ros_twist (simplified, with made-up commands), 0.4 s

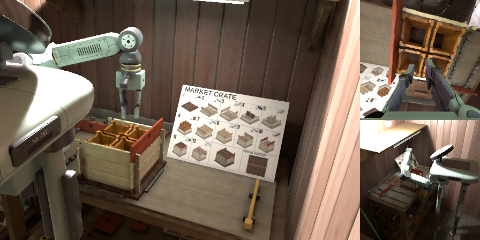R 545 -142 244, 1 1 -100, -6 100 1, 25. Base. Camera -379 -470 663, 90 15 -41, 19 -98 6

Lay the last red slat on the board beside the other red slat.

twist: {linear: {x: -0.084, y: -0.140, z: -0.019}, angular: {x: -0.01, y: 0.01, z: -0.41}}
gripper: {position: 0.025}
cmd_vel: {linear: {x: 0.000, y: 0.000}, angular: {z: 0.000}}
